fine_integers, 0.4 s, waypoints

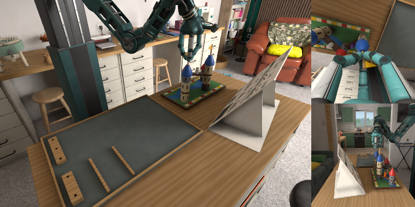R 550 111 236, 1 -3 -100, -55 -83 2, 1, tips 0 -8 152, 8 4 153, -9 5 152. Base. Camera 829 -546 470, -47 68 -56, 83 56 -2
54997,11078,23614,29874,-8961,285,146,0,-807,15242,755,436,15305,-892,515,15213,0,0,0

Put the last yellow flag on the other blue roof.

55011,11086,22785,29873,-8955,291,8,0,-266,14993,-70,21,14873,-67,101,14781,3,1,0
